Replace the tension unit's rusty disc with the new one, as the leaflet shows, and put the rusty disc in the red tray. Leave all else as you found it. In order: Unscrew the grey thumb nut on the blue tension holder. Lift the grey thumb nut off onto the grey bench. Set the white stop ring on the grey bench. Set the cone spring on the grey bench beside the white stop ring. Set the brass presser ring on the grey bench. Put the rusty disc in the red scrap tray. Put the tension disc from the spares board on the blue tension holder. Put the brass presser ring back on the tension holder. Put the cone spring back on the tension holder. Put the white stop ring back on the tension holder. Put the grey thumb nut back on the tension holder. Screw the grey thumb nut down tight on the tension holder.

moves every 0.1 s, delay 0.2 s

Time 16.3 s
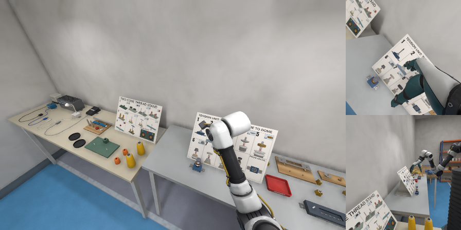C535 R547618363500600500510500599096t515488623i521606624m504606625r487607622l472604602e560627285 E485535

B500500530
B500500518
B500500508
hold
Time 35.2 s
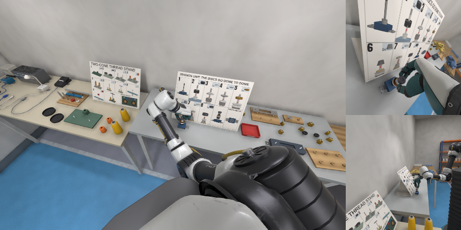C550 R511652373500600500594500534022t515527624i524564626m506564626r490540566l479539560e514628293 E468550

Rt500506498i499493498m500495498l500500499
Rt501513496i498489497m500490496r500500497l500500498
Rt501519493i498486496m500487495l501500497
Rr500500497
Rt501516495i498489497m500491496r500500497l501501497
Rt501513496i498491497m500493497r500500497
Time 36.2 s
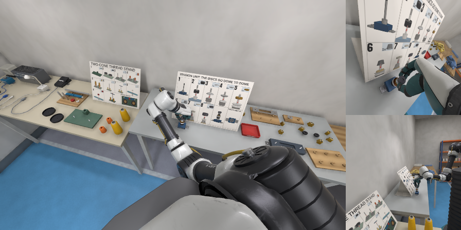C550 R511652373500600500594500535017t516530624i524563626m506562625r490540560l479540555e514628293 E468550

R499498499500482500500t501516495i498489496m500491496r500501498
R499498498501482500500t501513496i499491497m500492497l500501499
R499498498501481500500t501515496i498490497r500501499l500501499
R499498499500481500500t501517494i498489496m500491496
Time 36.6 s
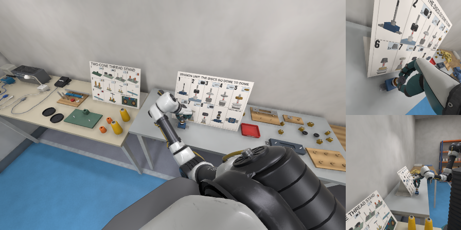C550 R511652373500600499585500553017t515530624i524562626m505562625r490540558l479540552e516630289 E468550

R499498499500481500500t501519493i498488496m500489495r499502499l500501499
R499498499500482500500
R499498499500482500500
R499498499500482500500t502519494
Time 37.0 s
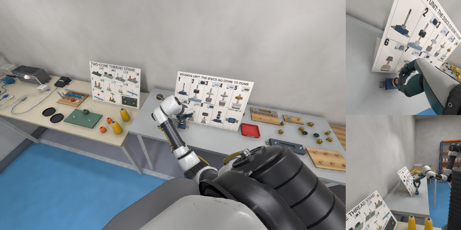C550 R511652373500600500568500573017t515530624i524562626m505562625r490542556l478541551e521632285 E468550

R499498499500482500500t501513496i498491497m500493497
R499498499500482500500
R499498499500481501500
R499498499500481501500t501514496m500492497
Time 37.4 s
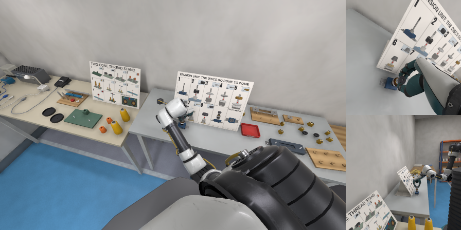C550 R511652373501600499548500588017t515530624i525562625m505562625r490542556l478542551e527634282 E468550

R499498499500482500500t502513496
R499498498500482500500
R499498498500482500500
R499498498500482500500t501515496
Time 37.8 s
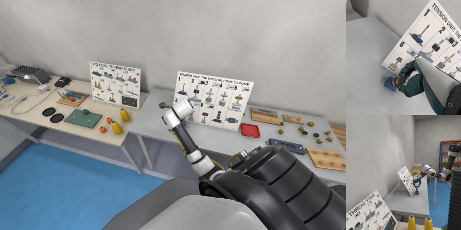C550 R511652373500600499524501597017t515530624i524562625m505562625r490543556l478542551e534634281 E468550

R499498498500482500500t501517495i498490497m500491496
R499498498500481500500t502519494i498488496m500490496
R499498498500481501500
R499498499500482501500t502519494
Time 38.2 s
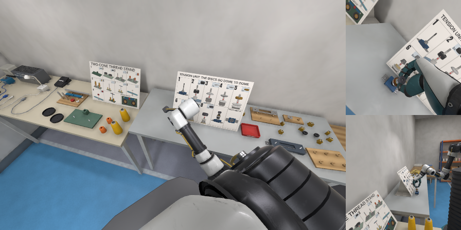C550 R511652373501600500499500600017t515530624i524562625m505562625r490543556l478542551e544633281 E468550

R499498499500482500500
R499498499500482500500t502516495i497490497m500491496
R499498499500482500500t502514496m501492497
R499498498500482500500t502513496i498491497
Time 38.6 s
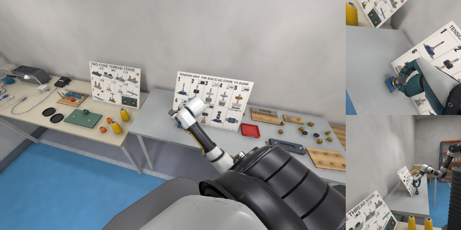C550 R511652373501600500473500596016t515531624i525562625m505562625r490543556l478542551e554630283 E468550

R500498498500481500500t501513496
R500498499500481501500t501515495i499490496m500491496
R500498499500482500500t502517495i498489497m499490496
R500498499500482500500t502520493i498488496m499489495
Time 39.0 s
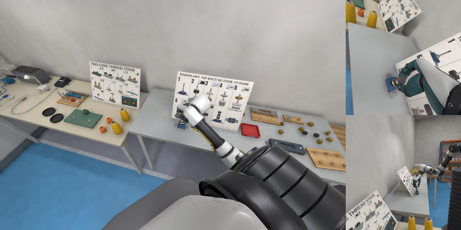C550 R512652373501600500450500587017t515530624i524562626m506563626r490543556l478542551e564625286 E468550

R500498499500482500500
R500498499500482500500
R499498499500482500500i497488496
R499498499500481500500
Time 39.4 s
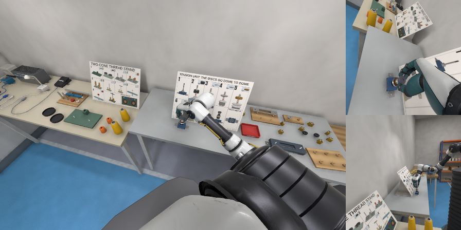C550 R512652373501600500430500571016t515531624i525562626m505562625r490543556l478542551e572619291 E468550

R500498499500482500500
R500498499499482500500t501513496i498491497m501493497
R499498499499482500500
R499498499500481500500t501515496i498490497m500491497
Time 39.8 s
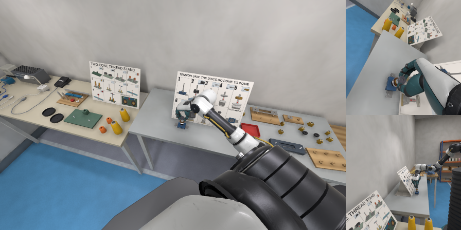C550 R512652373501600501414500551016t515531624i524562626m505562625r490543556l478542551e575614295 E468550

R500498499500481500500t501514496i498491497m500493497
R500498499500482500500
R500498499500482500500t502514496
R499498499500482500500t502516495i498490497m500492496
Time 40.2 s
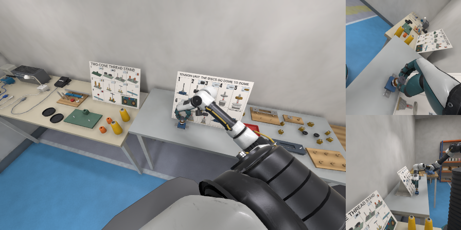C550 R512652373500600500404500528017t515530624i524562626m506562625r490543556l478542551e574612300 E468550

R499498499500482500500
R499498499500482500500t501514496i499491497m500493497
R500498499500482500500
R500498499500482499500
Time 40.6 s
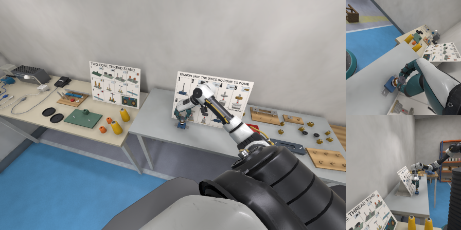C550 R512652374500600501400500503017t516530624i524562626m506562625r490543556l478542551e570612304 E468550

R500498498500485499500
R500498499500489500500
R500498499500494500500
hold
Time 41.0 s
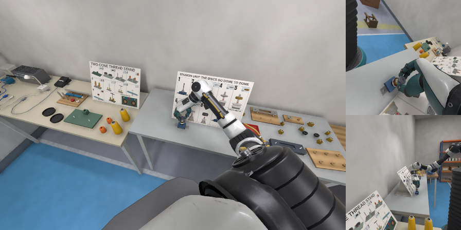C550 R512652374501600501402501479017t516530624i525562625m506562625r490543556l478542551e564613308 E468550

hold
Rt501511497i498494498m500495498
Rt500504499i499498499m500498499
Rt500499500i500501500m500501500
Rt500497500i500503500m500503500
Rt500495500i500504500m500505500
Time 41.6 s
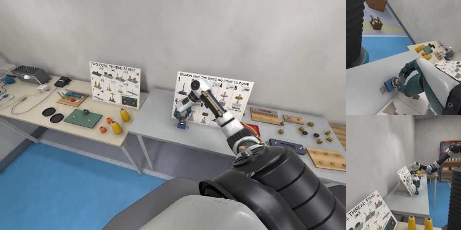C550 R512652374500600501403501474018t516529624i524563625m506563625r490543556l478542551e562613310 E468550

R499498498t500488500i500513500m500513500r500500503l500498504
Rt500491500i500511500r500499504l500499503
Ri499507500m500507500r500498507l501498506
Rm500501500r500499504l501500503
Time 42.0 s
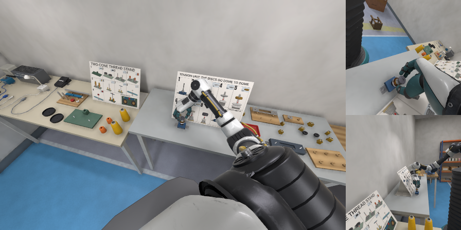C550 R512652374500600501403501474036t515521624i525572626m506572625r490542558l478541553e562613309 E468550

Rr500501503l500500503
R499498499500501500500r500500502l500500502
R499498499500508500500r500500502
R500498499500516500500
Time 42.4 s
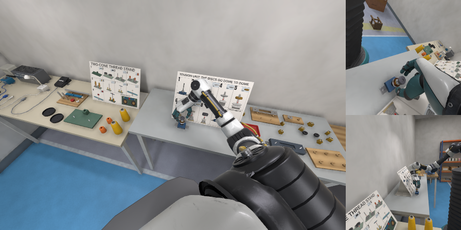C550 R512652374500600501403501474043t515518624i524576626m506576625r490542563l478540557e562613309 E468550

R501499499500527500500r500500501l500500501
R501499499500535500500r500499501
R499499498500539500500
R498498499501540500500r500499501l501499501
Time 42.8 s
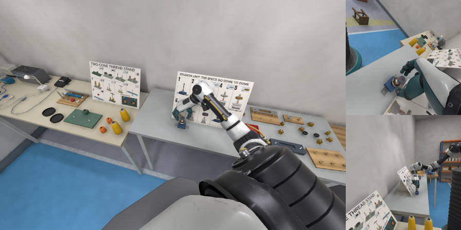C550 R512652374501600500400501501043t515518624i524576626m506576625r490541565l478540559e568612306 E468550

R498498499501541500500
R499498499501540500500
R499499499500540500500
R499500499500540500500
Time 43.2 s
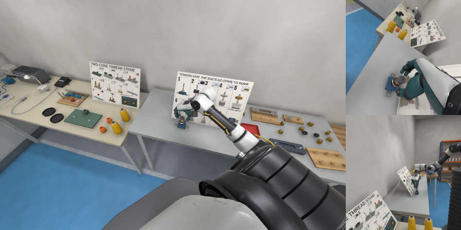C550 R512652374501600500415501553043t515518624i524576626m506576625r490540566l479539560e574614297 E468550

R498500500500541500500
R499500500500541500500
R499499499500541499500
R499499499500540499500
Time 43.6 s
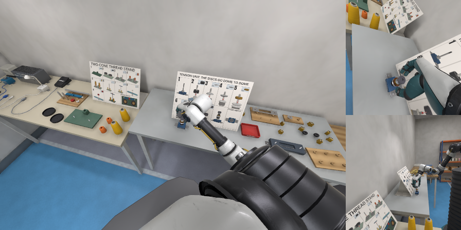C550 R512652373500600500456500590043t515518624i524576626m506576625r490540566l479539560e565624287 E468550

R499499499500540499500
R499499499500541499500
R498500499499541499500
R498500499499540499500
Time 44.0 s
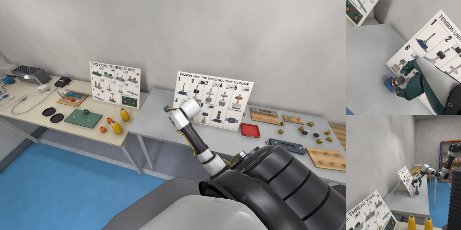C550 R512651373499600500509500600043t515518624i524576626m506576625r490540566l479539560e544633282 E468550

R498499500499540499500
R499499499499541499500
R499499499499541499500
R499499499499539499500
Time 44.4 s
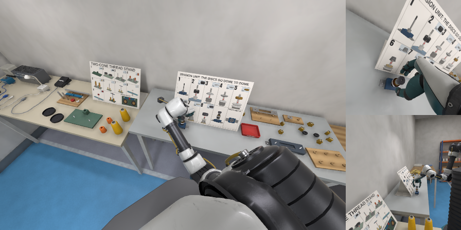C550 R512652373499600500561500579043t515518624i524576626m506576625r490540566l479539560e526633283 E468550

R498499499500532500500
R498498499500523500500
R498498499500513500500
R498498499
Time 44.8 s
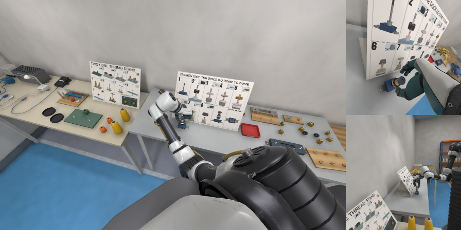C550 R512652373500600500591500542043t515518624i524576626m506576625r490540566l479539560e516630291 E468550

R498499498
hold
hold
Rt500505500i500494500m500495500
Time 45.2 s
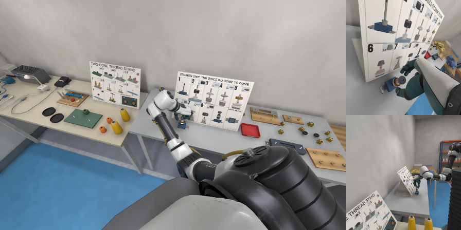C550 R511652373500600500594500534043t515518624i524576626m506576625r490540566l479539560e514628293 E468550

hold
Ri500494500m500495500
Rt500503500i500494500m500495500
Rt499503500i500494500m500495500
Rt499503500i500494500m500495500
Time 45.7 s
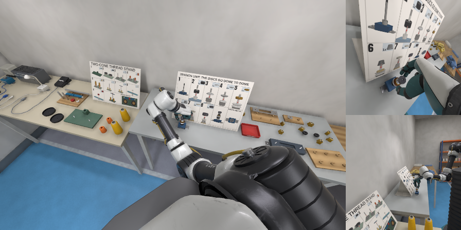C550 R511652373500600500594500534033t516522624i524570626m506571625r490540566l479539560e514628293 E468550

Rt500504500i500494500m500495500
Rt500504501i500499500m500499500
Rt500504500
Rt500505500
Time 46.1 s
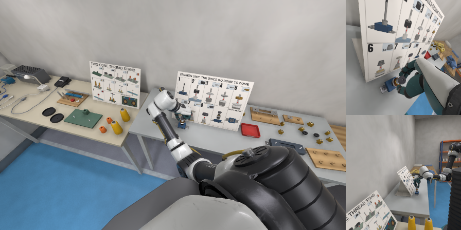C550 R511652373500600500594500534024t515525624i524564626m506566626r490540566l479539560e514628293 E468550

Rt500506500
hold
Rt501507498i499493498m500495498r500500499l500500499
Rt501514495i499489497m500491497r500500497l500500498
Rt502520492i498486496m500488495l501500497
Rr500500497
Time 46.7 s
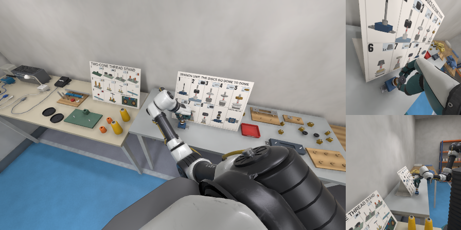C550 R511652373500600500594500534019t515531625i524564626m506566625r490540566l479539559e514628293 E468550

Rt502521493m499489496r500500497l501500497
Rr500500497
Rr500500497l500500498
Rm500490496r500501497l500500498
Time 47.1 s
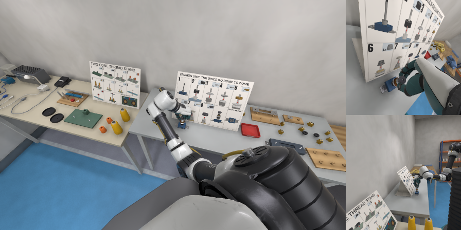C550 R511652373500600500594500534017t515531624i524563626m506564625r490540562l480539556e514628293 E468550

R499498499500498500500
R499498499500495500500r500501498l500501498
R499498498500490500500
R499498498500486500500
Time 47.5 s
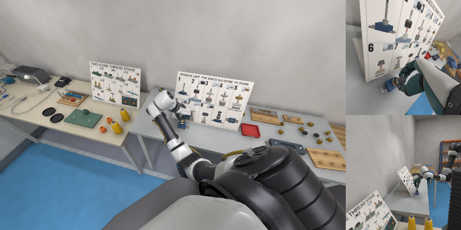C550 R511652373500600500593500536017t515531624i524563626m506564625r490540559l479539553e514628293 E468550

R500498499500483500500r500501498l500501499
R500498498500482500500
R500498498500481500500
R500498499500481500500r499502499l500501499
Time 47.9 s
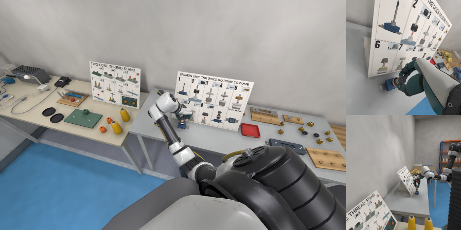C550 R511652373500600500585500553017t515531624i524563626m506564625r490541557l479540552e516630289 E468550

R500498499500482500500
R500498499500482500500
R500498499500482500500
R500498499500481500500
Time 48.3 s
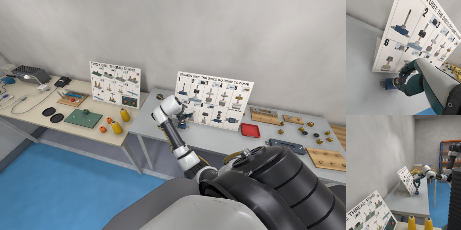C550 R511652373500600499568500573017t515531624i524563626m506564625r490543556l478541551e520632286 E468550

R500498499501481500500
R500498499501481500500
R500498499500482500500
R500498499500482500500t501521493
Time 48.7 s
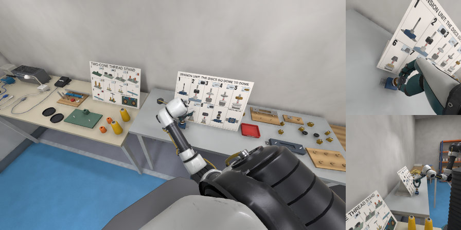C550 R511652373500600500547500588017t516531624i524562626m506564625r490543556l478541551e526633283 E468550

R500499499500482500500
R500499499500482500500
R500499499500482500500
R500499499500482500500
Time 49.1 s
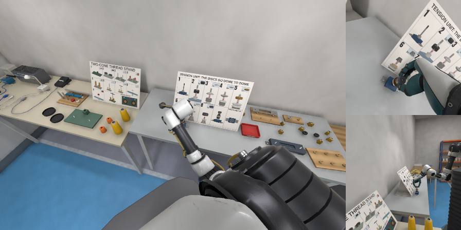C550 R512652373500600500524500597017t515531624i524562626m506563625r490543556l478541551e534634281 E468550

R499499499500481500500
R499498499500481500500
R500498499500482500500
R500499499500482500500
